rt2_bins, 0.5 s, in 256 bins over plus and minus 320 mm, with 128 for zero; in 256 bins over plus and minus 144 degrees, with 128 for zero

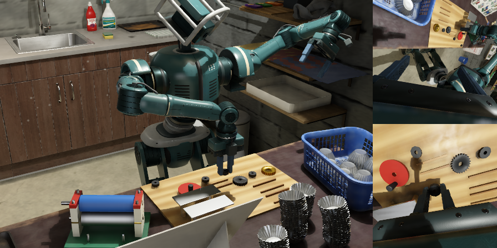R 422 -43 94, 0 0 -100, 0 100 0, 25. L 264 420 345, 10 -61 -79, -2 -79 61, 110. Base. Camera 1522 -715 851, -82 39 -42, 43 90 0

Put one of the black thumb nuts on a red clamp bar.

0 135 84 140 128 128 131 255 128 128 128 128 128 128 0 128 128 128
